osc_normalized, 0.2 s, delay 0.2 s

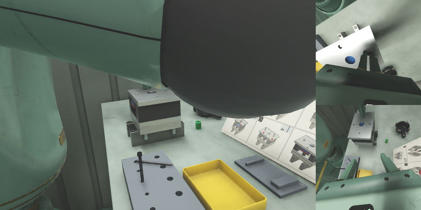R 511 -116 248, -23 67 -70, 95 32 0, 70. L 417 179 170, 0 0 -100, 60 80 0, 9. Base. Camera 265 -479 287, 26 92 -27, 95 -29 -7

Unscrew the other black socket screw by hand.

[0.000, 0.000, 0.000, 0.000, 0.000, 0.000, -0.27, 0.000, 0.000, 0.000, 0.001, 0.001, 0.640, 1.00, 0.000, 0.000, 0.000]
